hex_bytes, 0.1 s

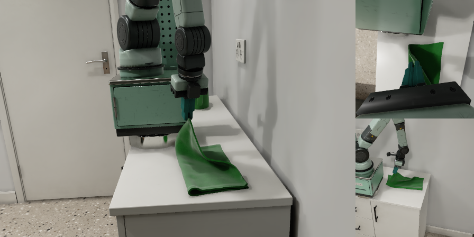R 15 232 881, -10 95 30, 95 0 30, 3. Camera 1174, -1 27 96, 100 5 0

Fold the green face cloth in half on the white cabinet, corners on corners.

8228E380B80180E821F86
